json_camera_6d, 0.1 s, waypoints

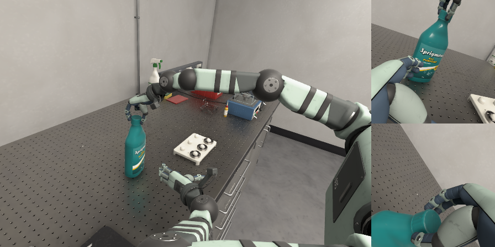R -180 -15 771, -22 83 52, -92 -35 18, 34, tips 13 15 104, 20 61 105, 4 64 105, -8 36 47. L -6 158 710, 22 -13 97, 96 22 -19, 81, tips 13 31 89, 18 -110 90, 3 -111 91, -11 -111 88. Camera 620, 9 -87 -48
{"right": {"position": [-0.180, -0.015, 0.771], "rotation": [-0.335, 0.433, -0.837, -0.917, -0.354, 0.184], "gripper": 0.034, "thumb": [0.013, 0.015, 0.104], "index": [0.020, 0.061, 0.105], "middle": [0.004, 0.064, 0.105], "ring": [-0.008, 0.036, 0.047]}, "left": {"position": [-0.006, 0.158, 0.710], "rotation": [0.187, -0.967, -0.170, 0.958, 0.218, -0.187], "gripper": 0.081, "thumb": [0.013, 0.031, 0.089], "index": [0.018, -0.110, 0.090], "middle": [0.003, -0.111, 0.091], "ring": [-0.011, -0.111, 0.088]}}

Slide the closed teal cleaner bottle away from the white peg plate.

{"right": {"position": [-0.180, -0.014, 0.772], "rotation": [-0.339, 0.435, -0.834, -0.917, -0.353, 0.189], "gripper": 0.041, "thumb": [0.013, 0.011, 0.104], "index": [0.021, 0.065, 0.105], "middle": [0.004, 0.068, 0.105], "ring": [-0.008, 0.035, 0.048]}, "left": {"position": [-0.007, 0.158, 0.711], "rotation": [0.181, -0.969, -0.165, 0.961, 0.210, -0.182], "gripper": 0.080, "thumb": [0.013, 0.031, 0.089], "index": [0.018, -0.110, 0.090], "middle": [0.003, -0.111, 0.091], "ring": [-0.011, -0.111, 0.087]}}
